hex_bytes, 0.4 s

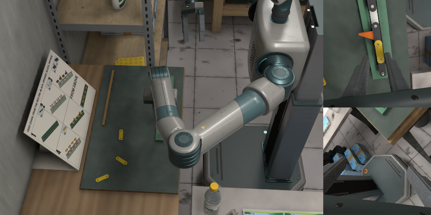R 110 1390 1482, 4 73 -68, -48 61 63, 128. L -42 1417 1044, 0 100 0, 100 0 -8, 32. Base. Camera 1496, -2 79 61, 100 3 0

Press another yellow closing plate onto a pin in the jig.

8007FC80180080080000052C5C47F68087FEA81C01800800800
